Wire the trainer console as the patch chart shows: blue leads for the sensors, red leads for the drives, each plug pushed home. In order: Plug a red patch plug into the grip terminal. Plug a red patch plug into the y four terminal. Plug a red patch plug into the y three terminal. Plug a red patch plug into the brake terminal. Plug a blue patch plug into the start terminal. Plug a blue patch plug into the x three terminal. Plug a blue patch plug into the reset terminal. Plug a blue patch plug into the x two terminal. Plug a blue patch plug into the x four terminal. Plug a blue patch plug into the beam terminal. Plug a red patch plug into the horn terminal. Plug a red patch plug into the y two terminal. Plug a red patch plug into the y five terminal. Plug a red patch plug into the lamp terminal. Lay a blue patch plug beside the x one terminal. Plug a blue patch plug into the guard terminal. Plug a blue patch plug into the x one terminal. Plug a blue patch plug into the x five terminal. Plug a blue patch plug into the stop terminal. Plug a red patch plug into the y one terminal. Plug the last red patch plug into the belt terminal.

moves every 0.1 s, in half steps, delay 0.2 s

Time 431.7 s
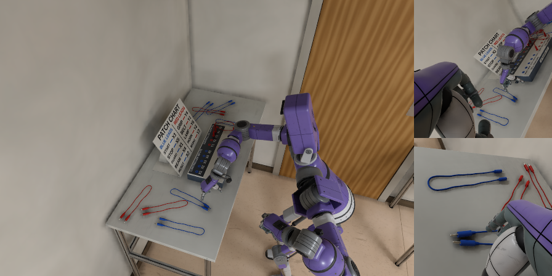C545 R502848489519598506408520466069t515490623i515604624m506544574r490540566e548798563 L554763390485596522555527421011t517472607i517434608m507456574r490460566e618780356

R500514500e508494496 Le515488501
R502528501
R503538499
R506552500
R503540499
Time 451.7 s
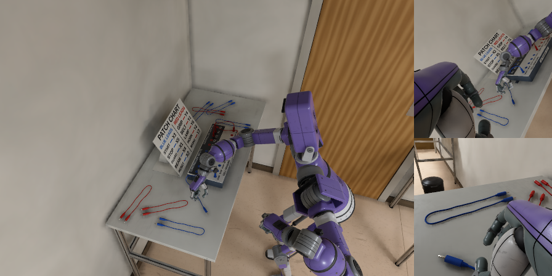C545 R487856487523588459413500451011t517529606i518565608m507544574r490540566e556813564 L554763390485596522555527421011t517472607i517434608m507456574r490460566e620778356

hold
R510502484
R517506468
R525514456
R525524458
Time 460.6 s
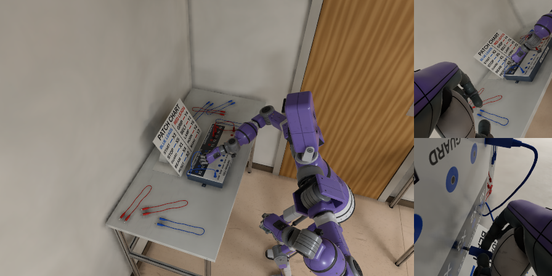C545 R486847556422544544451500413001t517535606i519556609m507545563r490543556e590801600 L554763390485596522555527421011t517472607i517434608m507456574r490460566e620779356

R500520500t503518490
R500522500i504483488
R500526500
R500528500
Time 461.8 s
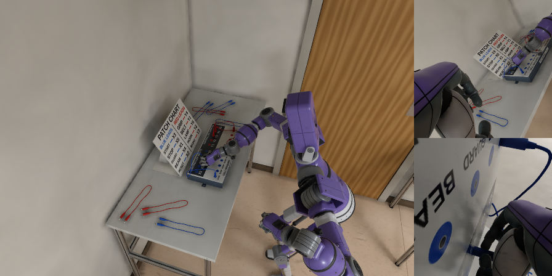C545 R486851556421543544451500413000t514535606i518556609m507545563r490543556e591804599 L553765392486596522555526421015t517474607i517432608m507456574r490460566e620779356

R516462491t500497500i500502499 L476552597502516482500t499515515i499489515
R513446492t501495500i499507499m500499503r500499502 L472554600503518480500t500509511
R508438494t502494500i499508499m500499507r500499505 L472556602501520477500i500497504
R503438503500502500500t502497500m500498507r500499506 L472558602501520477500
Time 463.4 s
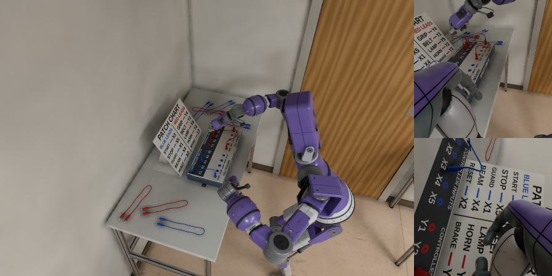C545 R509820597471575560419514443010t517529606i518565608m506543574r490540566e609778609 L536805466545589511524500403048t515496624i515411624m507456574r490460566e561770376

R594436515458510475500
R588418496458504480500e552488496
R578408482458498486500e542494495
R571408471461492491500e531498496
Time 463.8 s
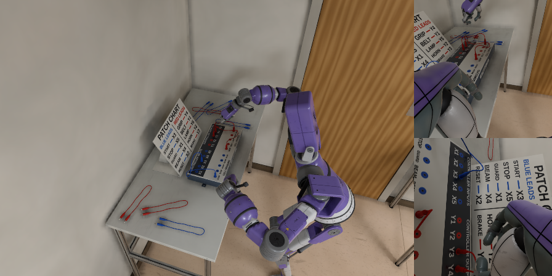C545 R529811603493592539416515448010t517529606i518565608m506543574r490540566e622772609 L536807469546588511524500403048t515496624i515411624m507456574r490460566e558771379

R565404465463488496500
R562400460464486500500
R558402459466484506500
R555404455470482509500
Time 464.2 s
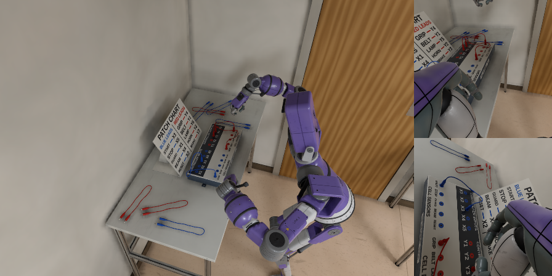C545 R544791596495599513420504440010t517529606i518565608m506543574r490540566e630771608 L535806469545588511524500403048t515496624i515411624m507456574r490460566e558771378

R554404453471478511500
R554406453473478512500
R546420458477480511500
R535442465484484509500
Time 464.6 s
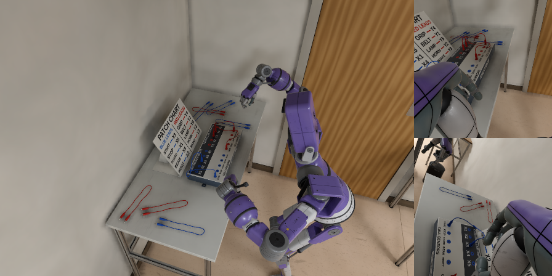C545 R555772586487599491430485431010t517529606i518565608m506543574r490540566e634771607 L535807469545588511524500403048t515496624i515411624m507456574r490460566e558771378

R520474477489488507500
R508504488
hold
R500506500
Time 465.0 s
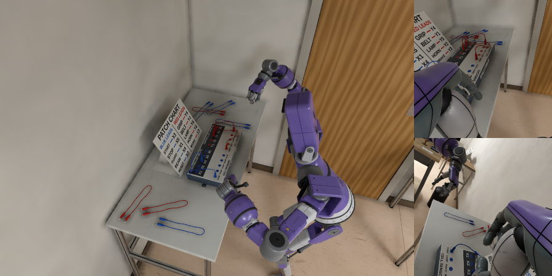C545 R561762580483596480438474426010t517529606i518565608m506543574r490540566e635772607 L535807469545588511524500403048t515496624i515411624m507456574r490460566e558771378

hold
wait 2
B502497496
B504492488
B508487479
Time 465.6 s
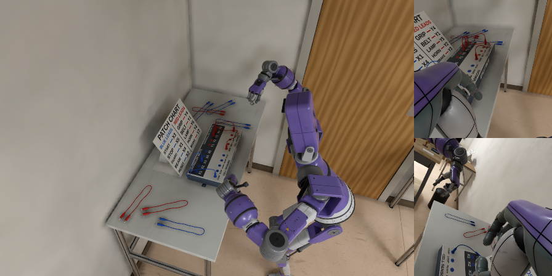C545 R562763579483596480438473426010t517529606i518565608m506543574r490540566e637772606 L535807469545588511524500403048t515496624i515411624m507456574r490460566e558771378

B511481471
B514476464
B516471457
B519467450
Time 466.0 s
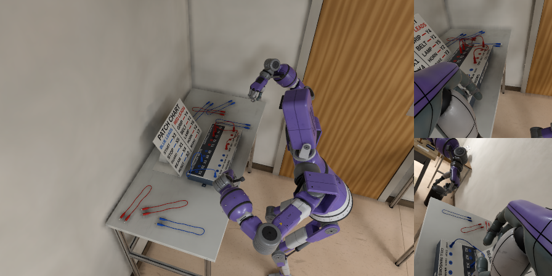C545 R564763587482596481434473429010t517529606i518565608m506543574r490540566e641772611 L532806479546588509519500402048t515496624i515411624m507456574r490460566e550771387

B520464446
B521462442
B521460439
B522460439
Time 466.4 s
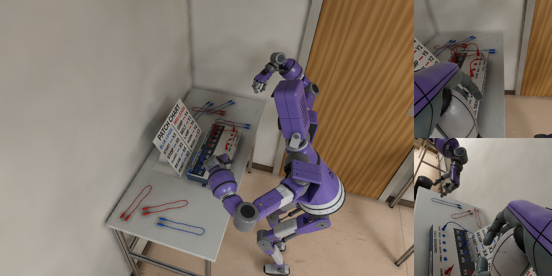C545 R572763609479596483426473439010t517529606i518565608m506543574r490540566e651772621 L526807505547588503505500400048t515496624i515411624m507456574r490460566e532771412

B521461440
B521462442
B520463444
B519466449
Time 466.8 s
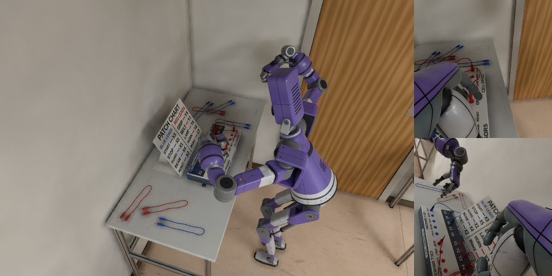C545 R588763634477596487416473453010t517529606i518565608m506543574r490540566e668772632 L524807540546588494488500401048t515496624i515411624m507456574r490460566e514771447

L500500500 B517470454
B514475461
B512480468
B509485476
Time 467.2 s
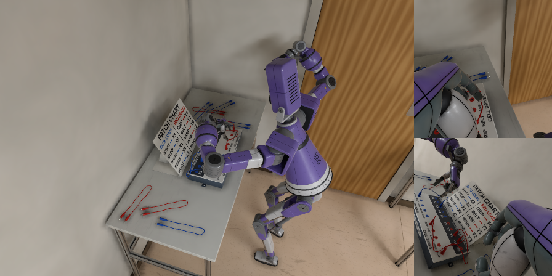C545 R604764653475596490410473466010t517529606i518565608m506543574r490540566e683772640 L528807570545588487473500404048t515496624i515411624m507456574r490460566e503771479

B506490484
hold
hold
hold
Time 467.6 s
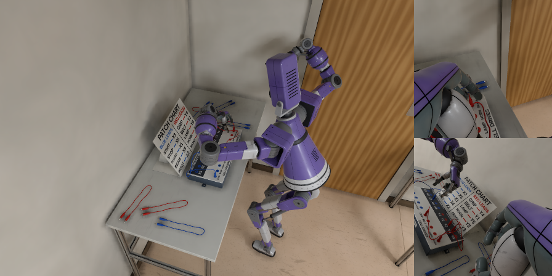C545 R613763662474596492408473472010t517529606i518565608m506543574r490540566e691772642 L531807584544588484466500406048t515496624i515411624m507456574r490460566e499771496

hold
hold
hold
hold
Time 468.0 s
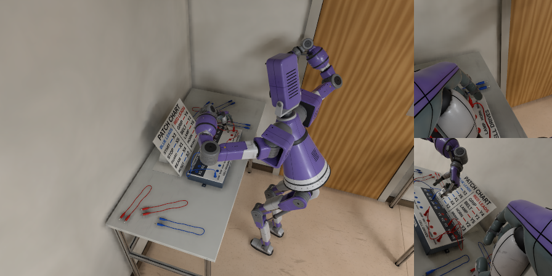C545 R613763661474596493408473472010t517529606i518565608m506543574r490540566e691772642 L531807583544588484466500406048t515496624i515411624m507456574r490460566e500771496

hold
L509504524
L519510551
L533516583
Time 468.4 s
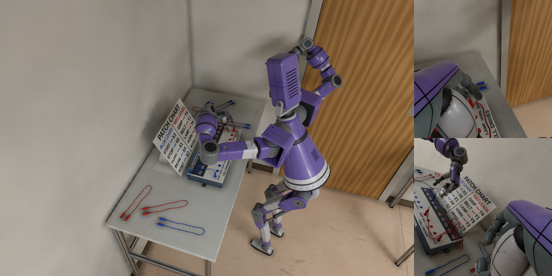C545 R613763661474596493408473472010t517529606i518565608m506543574r490540566e691772642 L531807583544588484466500406048t515496624i515411624m507456574r490460566e499771496

L543520603e493498603
L547524617e500496618
L547524617e509502617
L548526620e519508625
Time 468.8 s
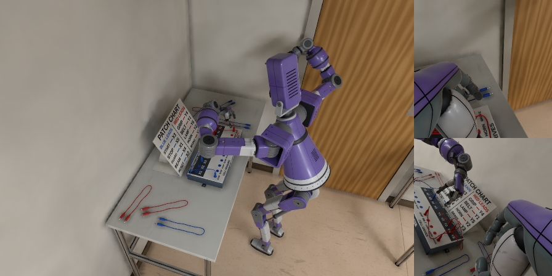C545 R613763661475596493408474472010t517529606i518565608m506543574r490540566e691772642 L537809599544588484466500406048t515496624i515411624m507456574r490460566e498771511

L548526615500500500500e529510622
L547522617e538510618
L547524617502500501500e549514618
L545534617e559522613
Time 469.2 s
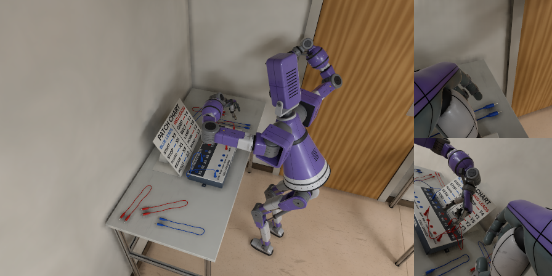C545 R613763661475596493408474472010t517529606i518565608m506543574r490540566e691772642 L546814622544588483466499406048t516496624i515411624m507456574r490460566e501772536

L542544612502500501500e568530605
L538562599502500501500e572542594
L533580583e572552579
L523600563e570562562
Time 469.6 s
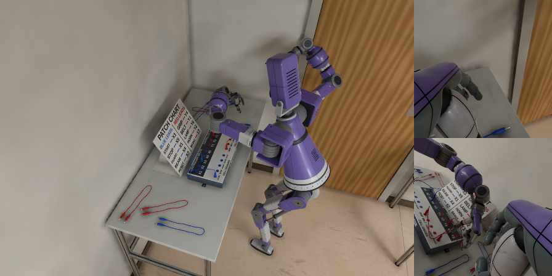C545 R613763661475596493408474472010t517529606i518565608m506543574r490540566e691772642 L555821646544588483465499406048t516496624i515411624m507456574r490460566e513776559

L514612545e568568548
L507608528e558562534
L506590515
L502564507
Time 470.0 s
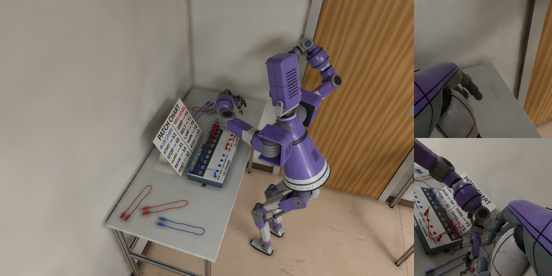C545 R613763661474596493408473472010t517529606i518565608m506543574r490540566e691772642 L561839660544588483465500406048t516496624i515411624m507456574r490460566e528788573

L501542503
L499520502
hold
hold
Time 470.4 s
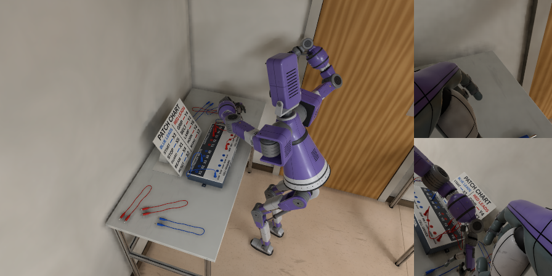C545 R613763661474596493408473472010t517529606i518565608m506543574r490540566e691772642 L562854662544588483465500406048t516496624i515411624m507456574r490460566e536797576

hold
L515504492
L530508485499498502500
L541514480499496502500e468514475
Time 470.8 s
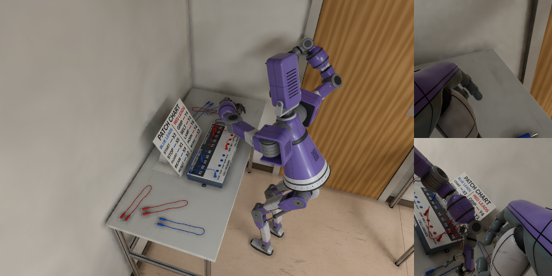C545 R613763661474596493408473472010t517529606i518565608m506543574r490540566e691772642 L562854662544588484465500406048t516496624i515411624m507456574r490460566e536797576

L543518479501496503500e475522475
L537530483502496501500e490530480
L522536491e501528490
L508536496e508524496
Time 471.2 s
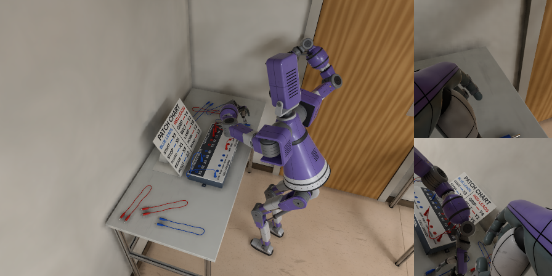C545 R613763661474596493408473472010t517529606i518565608m506543574r490540566e691772642 L570858658543589485467500406048t516496624i515411624m507456574r490460566e531799572

L501530498e509518499
L498518499e508510501
L499510497e503506499
L496504486t497499500e486502487
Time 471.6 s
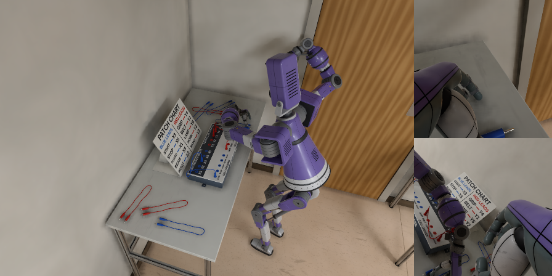C545 R613763661474596493408473472010t517529606i518565608m506543574r490540566e691772642 L571864657543589485468500405048t516496624i515411624m507456574r490460566e532804571

L491504471e470502475
L487502464e463508464
L487504464t499502498i500503496e468514464
Lt500498492i500508487e483514475
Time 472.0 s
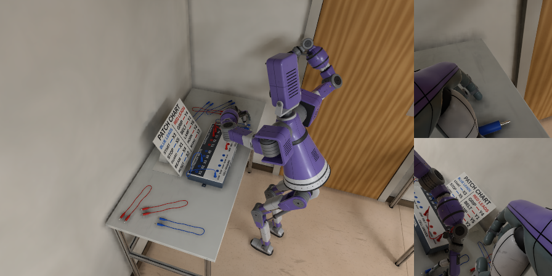C545 R613763661474596493408473472010t517529606i518565608m506543574r490540566e691772642 L570865654543589485468500405044t515493624i515411624m507456574r490460566e529805569

L498506493500500500500t501492484i501511484
L503506505t500491485i501510488
L501510509t501490490i502510495
L502512507t501490496i501509499
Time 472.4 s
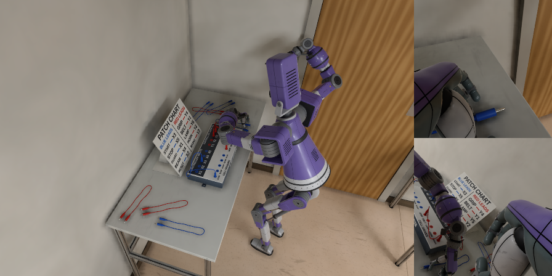C545 R613763661474596493408473472010t517529606i518565608m506543574r490540566e691772642 L569866650543589485468500405033t516487612i516422610m507456574r490460566e526807564

L499514502t501489499i500505500
L501512498t501492500i500505500
L500510500t499503500i500502499
Lt500499498i501508497m500500498r500499498
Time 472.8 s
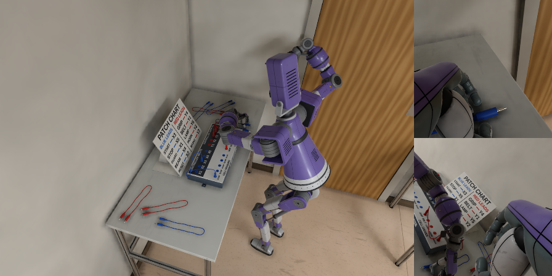C545 R613763661474596493408473472010t517529606i518565608m506543574r490540566e691772642 L569868651543589485468500405016t517475606i517431608m507456574r490460566e528808565

Lt500501500i500502500m499500500r500500501
Lt501498500
Li500500501m500500501r500500501
Lt500493498i501506498m500500498r500500498
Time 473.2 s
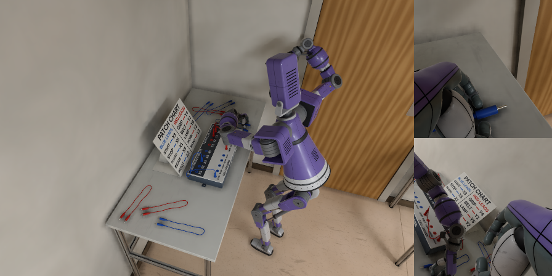C545 R613763661474596493408473472010t517529606i518565608m506543574r490540566e691772642 L569869651543589485468500405013t517474606i518436607m506456573r490460565e528809565

Lt500498501i500501501m500500501r501500500
Lt500496501i500504501m500500501
Lt500498501i500503501r500500501
Lt500497500i500505500
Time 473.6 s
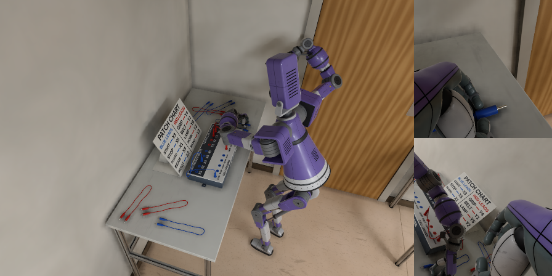C545 R613763661474596493408473472010t517529606i518565608m506543574r490540566e691772642 L569869651543589485468500405008t517470606i518438607m506457574r490460565e528809565

Lt500496500i500505500
Lt500496500i500505500
Lt500499500i500501500
Lt501498498i501503498m500500499r500500499
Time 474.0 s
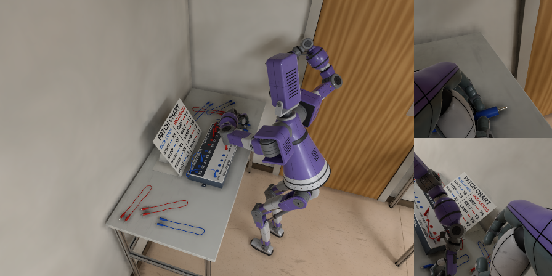C545 R613763661474596493408473472010t517529606i518565608m506543574r490540566e691772642 L569869651543589485468500405002t517467607i518443608m506457574r490460566e528809565

Lt501494496i501506495m500500497r500500497
Lt501492496i502508495
Lm500500497r500500497
Li502508496m500500497r500500497
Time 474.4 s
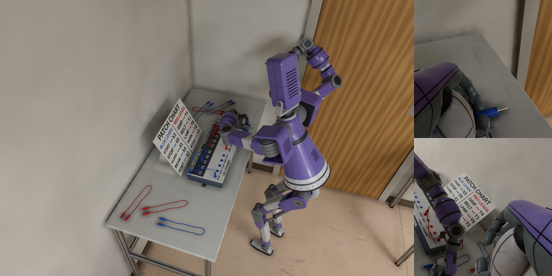C545 R613763661474596493408473472010t517529606i518565608m506543574r490540566e691772642 L569869651543589485468500405000t518466606i519444607m506456572r490460564e528809565

Lt501492496m500500497
Lm500500497r500500497
hold
Lm500500497r500499497
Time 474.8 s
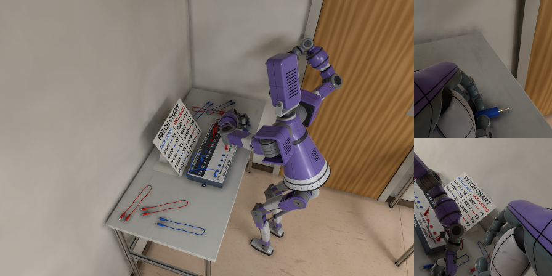C545 R613763661474596493408473472010t517529606i518565608m506543574r490540566e691772642 L569869651543589485468500405000t518466606i520444608m506456569r490460561e528809565

hold
Li500509495m500500497r500499498
L500494500
L500486500
L500468500i502508496m500499499r500499499
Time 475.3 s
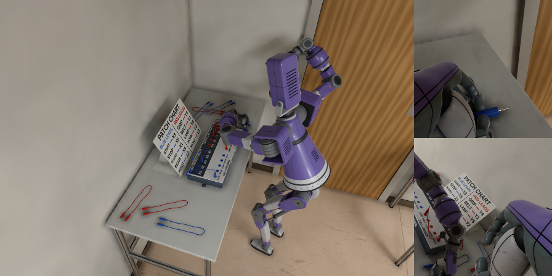C545 R613763661474596493408473472010t517529606i518565608m506543574r490540566e691772642 L569869651543589485468500405000t518465606i519444608m506456564r490459557e528809565

L500452500
L501432498
L497414495503502499500e469454492
L495394490506506496500e465448486
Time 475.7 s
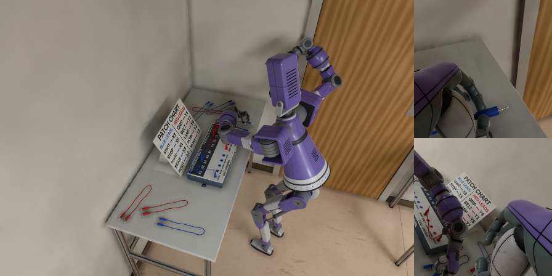C545 R613763661474596493408473472010t517529606i518565608m506543574r490540566e691772642 L570861651543589486468500405000t518465606i520444608m506455563r490458556e526806565

L491376484508510494500e460446480
L487374475513514494500e459454471
L482376466518516491500e460464463
L474382458525518489500e460478450
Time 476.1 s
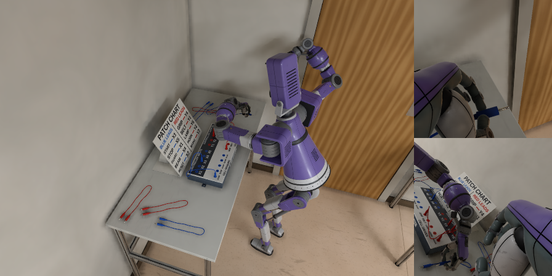C545 R613763661474596492408473472010t517529606i518565608m506543574r490540566e691772642 L568839649544589488464505407001t518465606i520444608m506455563r490458556e519796562

L467390449533522490500e459492440
L447414433544524494500
L427434416556526498500
L416464406561522506500
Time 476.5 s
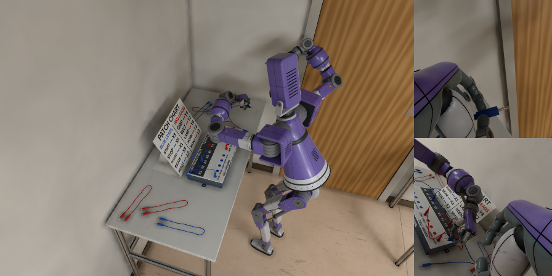C545 R613763661474596492408473472010t517529606i518565608m506543574r490540566e691772642 L563815640548588500452526416001t518465606i520444608m506455563r490458556e510790552

L413486401565520514500e480560373
L413500395567518521500e490556366
L414506391567516527500e503550366
L423506390564514534500e513538369
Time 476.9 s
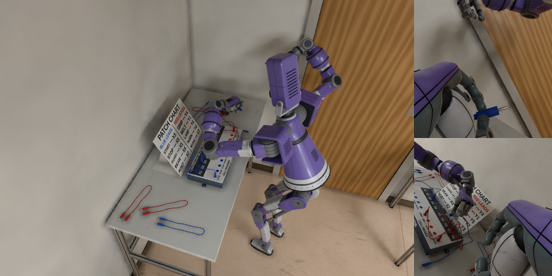C545 R613763661474596492408473472010t517529606i518565608m506543574r490540566e691772642 L546808622545584531439554442001t518465606i520444608m506455563r490458556e503800529

L430508388562514542500e522526372
L443514388558514547500e529516377
L453520389553516550500e535508383
L464536393550520553500t501492497i500509495r500499500e542504390
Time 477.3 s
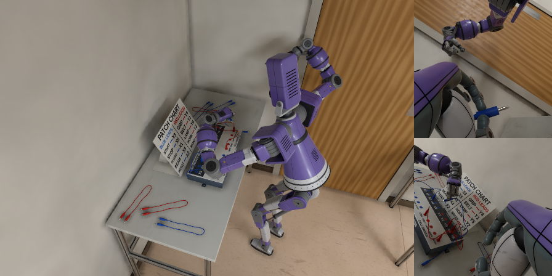C545 R613763661474596492408473472010t517529606i518565608m506543574r490540566e691772642 L530808601529572563420554474001t518465606i520444608m506455563r490458556e505808502

L475550399547522554500e545500399
L487564407545526555500e548494409
L497572415541528554500e546488421
L502576439529522539500e537494447
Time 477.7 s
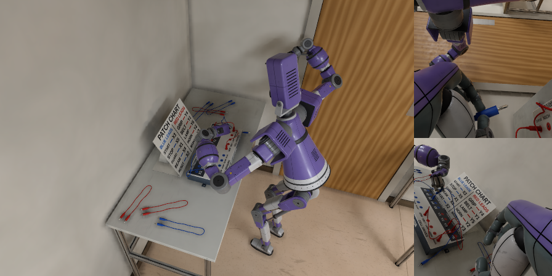C545 R613763661474596492408473472010t517529606i518565608m506543574r490540566e691772642 L523815580515554583403525501000t518465606i519445608m506455563r490457556e513808478

L505580468514514520500e524510474
L503564491504506508500
L500544500
L500522500
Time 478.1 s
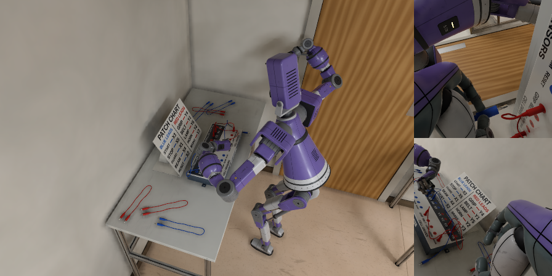C545 R613763661474596493408473472010t517529606i518565608m506543574r490540566e691772642 L524829570515541590401501517000t518465606i519445608m506455563r490457556e521808467

L500510500500500500500
hold
hold
hold
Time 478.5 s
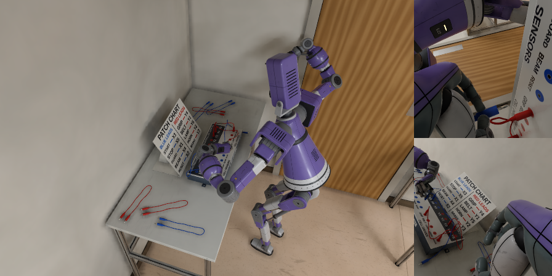C545 R613763661474596493408473472010t517529606i518565608m506543574r490540566e691772642 L524833570515541590401500517000t518465606i519445608m506455563r490457556e522810467

hold
hold
hold
L499510497
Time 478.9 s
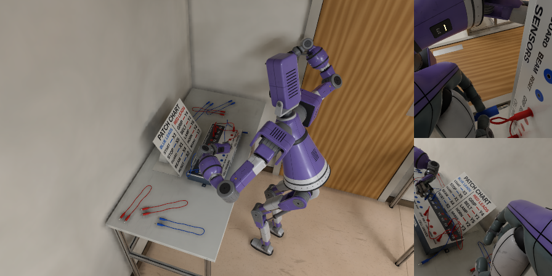C545 R613763661474596493408473472010t517529606i518565608m506543574r490540566e691772642 L524833570515542590401500517000t518465606i519445608m506455563r490457556e522810467

L497522497
L496536499
L497542501
L497538501
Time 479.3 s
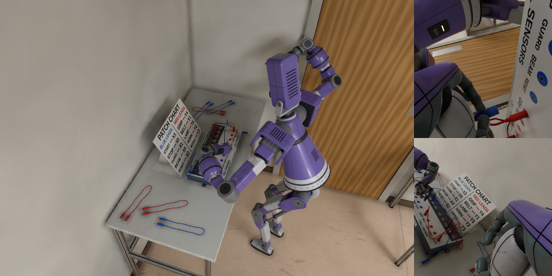C545 R613763661474596493408473472010t517529606i518565608m506543574r490540566e691772642 L523836570515542590401500517000t518466606i519445608m506455563r490457556e522811467

L498528499
L500516500
hold
hold
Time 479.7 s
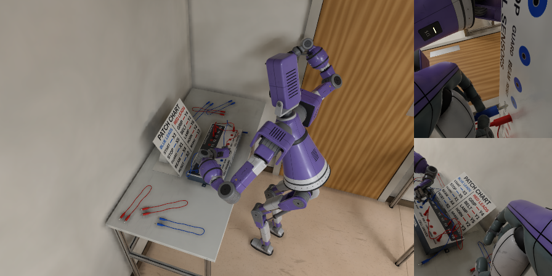C545 R613763661474596493408473472010t517529606i518565608m506543574r490540566e691772642 L523843570515541590401500517000t518466606i519445608m506455563r490457556e524814468

hold
Lt501495497i501506496m500499499
L500504500t501497498i501504497
L501508498m500500501
L501512498t500497499r500500501
